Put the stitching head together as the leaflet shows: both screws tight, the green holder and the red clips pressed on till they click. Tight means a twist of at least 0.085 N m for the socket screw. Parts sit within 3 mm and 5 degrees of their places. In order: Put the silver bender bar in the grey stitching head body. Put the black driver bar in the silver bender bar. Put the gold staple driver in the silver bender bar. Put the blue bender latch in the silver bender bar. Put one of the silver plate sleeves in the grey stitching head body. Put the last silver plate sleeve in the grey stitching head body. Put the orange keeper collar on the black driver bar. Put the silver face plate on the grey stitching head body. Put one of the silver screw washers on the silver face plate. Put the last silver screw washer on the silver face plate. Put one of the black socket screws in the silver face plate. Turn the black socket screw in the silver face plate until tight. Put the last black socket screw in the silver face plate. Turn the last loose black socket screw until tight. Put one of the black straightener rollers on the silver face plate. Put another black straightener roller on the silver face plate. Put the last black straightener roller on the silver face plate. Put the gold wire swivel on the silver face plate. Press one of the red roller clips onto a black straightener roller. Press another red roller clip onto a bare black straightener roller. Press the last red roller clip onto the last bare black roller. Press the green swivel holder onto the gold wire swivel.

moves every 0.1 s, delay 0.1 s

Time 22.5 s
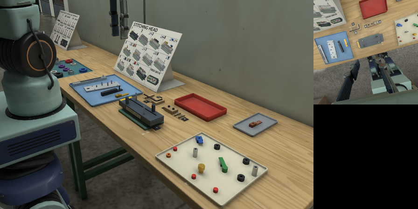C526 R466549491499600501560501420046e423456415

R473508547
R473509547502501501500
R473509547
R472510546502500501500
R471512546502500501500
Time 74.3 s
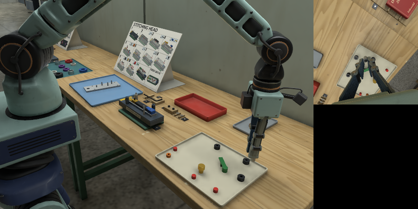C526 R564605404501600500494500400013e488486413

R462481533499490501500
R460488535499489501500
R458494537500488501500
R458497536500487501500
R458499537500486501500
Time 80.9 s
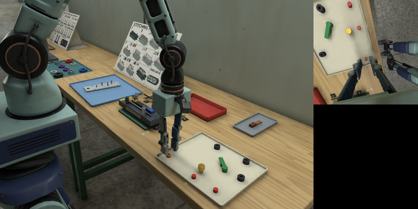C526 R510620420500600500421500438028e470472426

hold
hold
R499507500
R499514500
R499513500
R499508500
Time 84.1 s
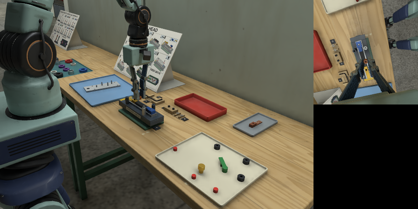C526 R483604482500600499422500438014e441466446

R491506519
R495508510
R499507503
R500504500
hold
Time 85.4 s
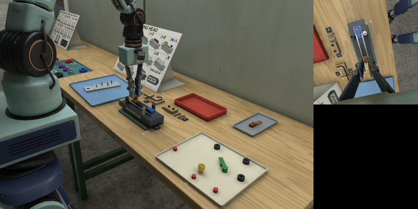C526 R478608491500600500421500438014e441469452

R499504501
R499504500
R499504500
R500505500
R500505500
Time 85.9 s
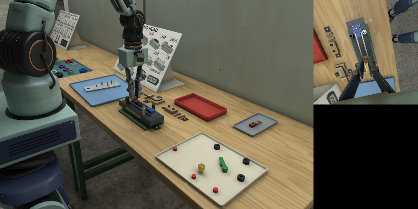C526 R478609492500600500421500439014e442470453

R500503500
hold
hold
R499501500500500500509
hold
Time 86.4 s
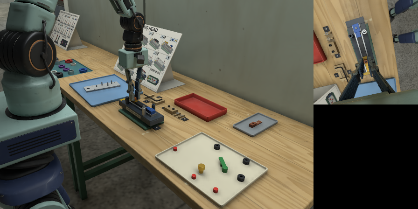C526 R478611492500600500421500439014e442470454

hold
hold
hold
hold
R501491500
R499483502500499500540
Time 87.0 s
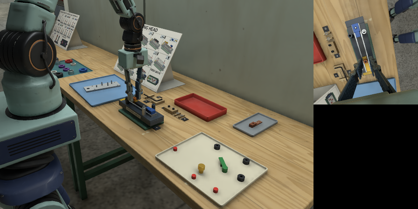C526 R478611492500600500421500439023e442470454

R489484514500494500540
R480489528500488500540
R474495539500483500540
R471499544500479500537
R470500546500475500500
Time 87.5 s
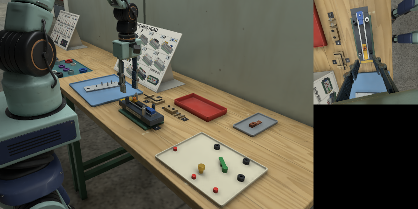C526 R469604505500600500436500424061e436470457

R469500546500472500500
R469500546500470500500
R469500546501470500500
R469501545501470501500
R468502544500470501500
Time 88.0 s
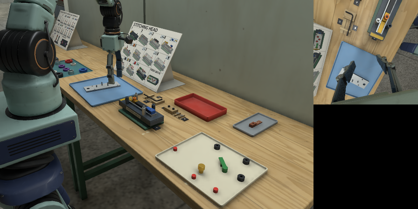C526 R452604531501600499485500401078e433478468

R468504545501471500500
R469507545501473500500
R473512540501477500500
R479519533501482500500
R486523522501486501500
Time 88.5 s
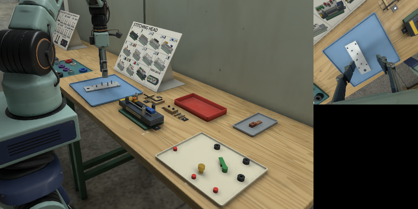C526 R436609554501600499535499406078e430493483

R493523512501491501500
R499517505501496500500
R500511501
R500505500501500500500
hold
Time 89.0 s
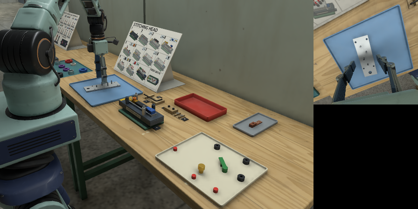C526 R433618559500600499546499411078e431499487

R501500500
hold
hold
hold
R499506499
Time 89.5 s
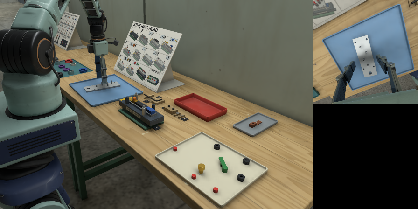C526 R433618559500600500546500411078e431499487

R499512499
R500516499
R501515500
R500511500
R500507500
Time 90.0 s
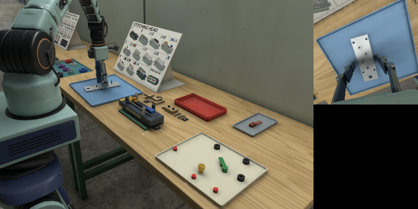C526 R433625559500600500546500411078e431502488

hold
hold
R500500500500500500471
hold
hold
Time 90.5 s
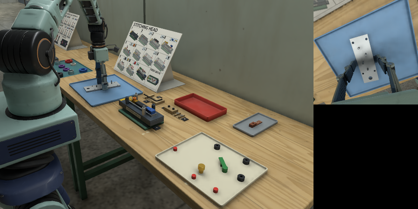C526 R433626559500600500546500411072e431503489

hold
hold
hold
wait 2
R500490500
R500478500500501500500
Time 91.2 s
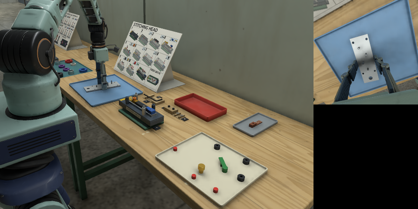C526 R433626559500600500546500411057e431503489

R504465495500508500500
R509458487500516500500
R516460478500522500500
R524469469499527500500
R529480462499531500500
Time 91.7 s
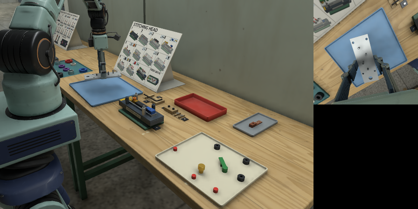C526 R438607552500600501521501402057e431486477

R531487458499534500500
R532492456500535500500
R532496455499535500500
R533499455499534500500
R532500458499531500500e508488482
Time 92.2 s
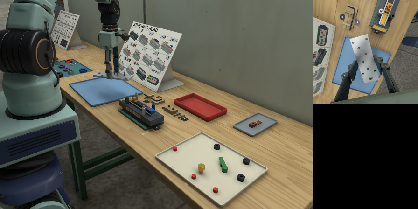C526 R454602530500600501462501407057e432476466

R530499461499527500500
R526499465499522500500
R520501472499516499500
R515504480500510499500
R508507489500505500500
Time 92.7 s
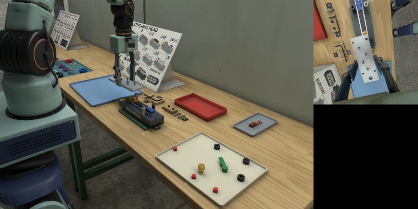C526 R468602510500600500424500435057e435470457

R502507496
R500504500
hold
hold
hold
hold
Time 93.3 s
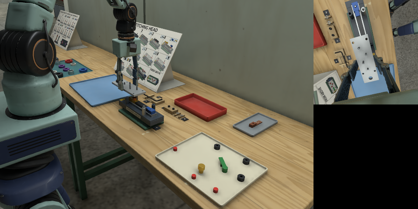C526 R470605507500600500421500438057e437471458

R500500500
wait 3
R504499493
R508499485
R511499479
R513499477
R514499477
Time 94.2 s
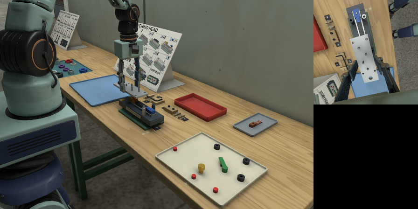C526 R473605502500600500421500438057e438470455

R514500477
R511501479
R509500482
R506500487499501499500
R504501491
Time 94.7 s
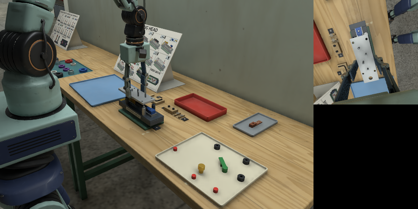C526 R480605490500600501421500438057e441468450

hold
R501501499
R500502500
R500503501
R500503500
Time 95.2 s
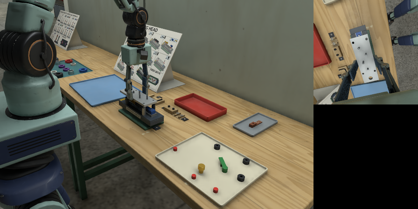C526 R481606488501600500421500439057e442468450

R500503500
R499504500
R499503500
hold
hold
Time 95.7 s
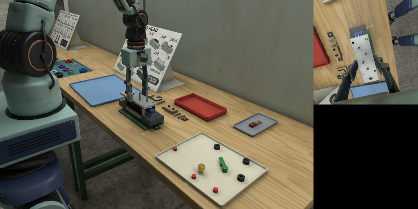C526 R481608487501600500421500439057e442469451

R500501500500500500515
R500501500500500500509
R500501500
hold
R500500500
hold
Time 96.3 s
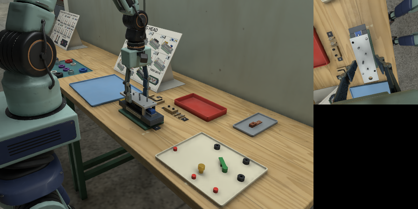C526 R481609488501600500421500439066e443469451

hold
R500492500
R502484499501500500460
R511480499503501501460
R523481499504503502460
R538489498507506503460
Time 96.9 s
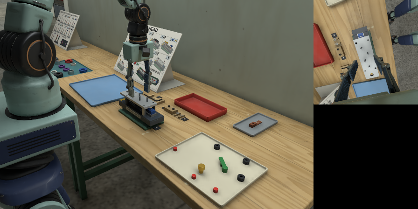C526 R486601487499600504420502441047e443466446

R547497497511509504468
R552501496514511505500
R552503497515512506500
R550511497515512507500
R545520498515511507500
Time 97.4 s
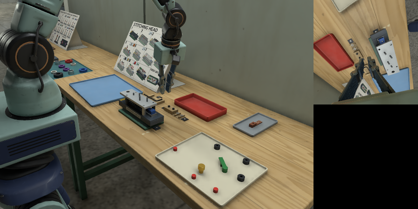C526 R513602486492596528409504459015e464473440

R534530499513510507500
R522535499511509506500
R512534500509506504500
R505528499506504503500
R501520500503503502500
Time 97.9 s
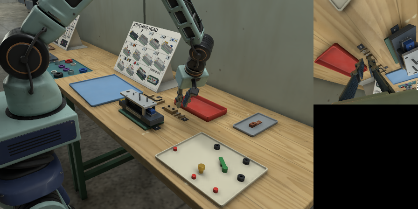C526 R525619485487587547404500472015e485487434

R500512501
R499505501
hold
hold
hold
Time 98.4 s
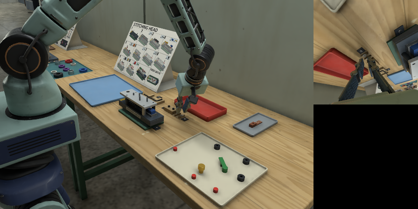C526 R525622485487587548404500473015e487490434

hold
R500502499
R500504498
R500505499
R500506499
R501505500
R501503500
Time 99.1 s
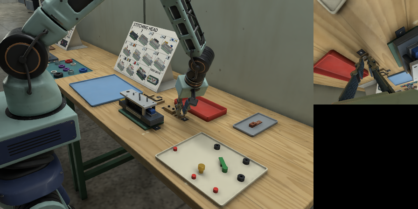C526 R524624485487587548404500473015e488491434

hold
R500502500500500500494
hold
hold
hold
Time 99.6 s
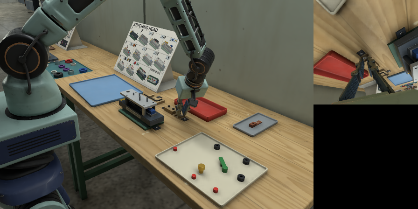C526 R524624485487587548404500473010e488491433

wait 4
R500499500
R500494500
R499481500
R496469500
R487460502
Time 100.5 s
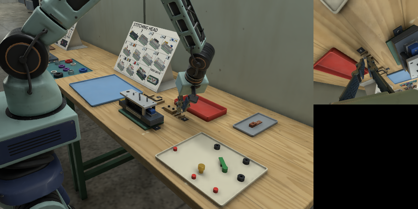C526 R524619485487587548404500473010e486489433

R477456504
R465463506
R456472508
R451484509
R449493509
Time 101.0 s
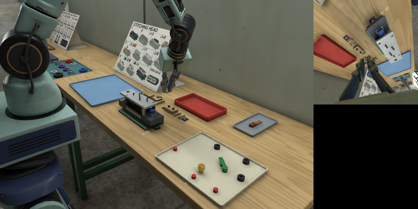C526 R507600488488587548404501474010e467472431

R448498508
R447501509
R449502509
R453504508
R465508505
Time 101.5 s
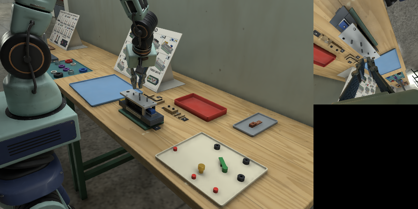C526 R476600493487587548404501474010e451464429

R476513503
R489512501
R496509500
R499505500
hold
